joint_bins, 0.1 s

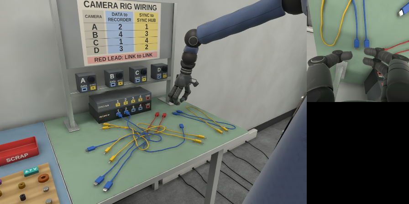R joints 103 43 -124 89 -56 7 33, 880 -355 862, 14 7 -99, -24 97 4, 28, tips 0 -25 159, 15 24 160, -15 25 160. Torso joints 705. Base. Camera 63 336 1296, 78 -50 -38, -53 -85 2

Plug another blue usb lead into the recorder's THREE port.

127 132 127 132 130 126 124 46 128 128 128 128 128 128 128 128 128 128 128 128 128
